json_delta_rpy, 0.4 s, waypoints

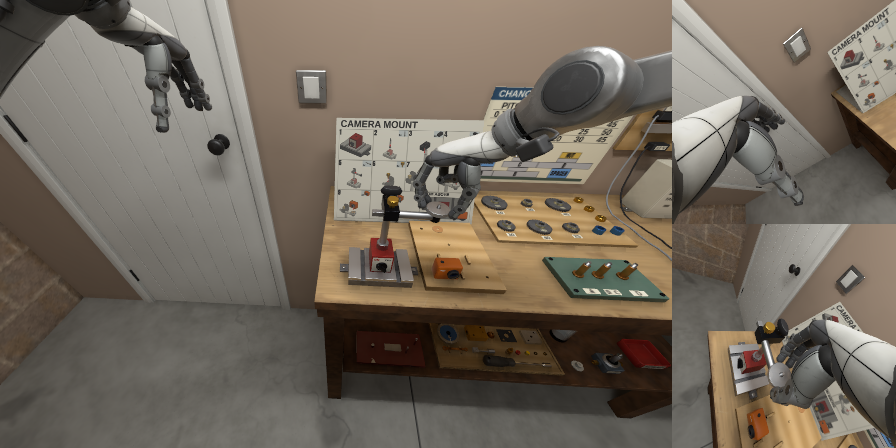R 525 -161 216, 0 0 -100, 69 72 0, 39, tips 14 21 134, 26 76 135, 6 77 135, -11 47 60. L 585 293 354, 0 0 -100, -100 0 0, 104, tips 9 10 133, 25 -112 135, 7 -113 135, -11 -113 131. Base. Camera 139 6 485, 77 4 -64, 5 -100 0

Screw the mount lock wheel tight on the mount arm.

{"right": {"position": {"x": 0.1, "y": -2.9, "z": -1.4}, "rotation": {"roll": -0.2, "pitch": 0.1, "yaw": 34.4}, "grip": 0.45, "thumb": {"thumb_x": 0.0, "thumb_y": -3.0, "thumb_z": 0.0}, "index": {"index_x": 0.1, "index_y": 4.7, "index_z": -0.3}, "middle": {"middle_x": 0.0, "middle_y": 4.3, "middle_z": 0.0}, "ring": {"ring_x": 0.0, "ring_y": 0.1, "ring_z": 0.0}}, "left": {"position": {"x": 0.8, "y": -1.8, "z": 0.1}}}
